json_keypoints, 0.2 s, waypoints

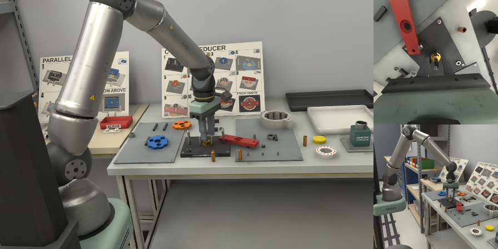R 420 -286 47, 0 0 -100, -87 49 0, 33. Base. Camera -603 -403 518, 91 16 -39, 14 -99 -10
{"arm": {"points": [419.3, -285.8, 167.2, 442.5, -299.0, 47.3, 396.6, -273.0, 47.1]}, "base": [0.0, 0.0, 0.000]}

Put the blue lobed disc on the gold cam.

{"arm": {"points": [418.0, -281.3, 206.8, 446.0, -294.9, 87.0, 393.8, -263.9, 86.6]}}
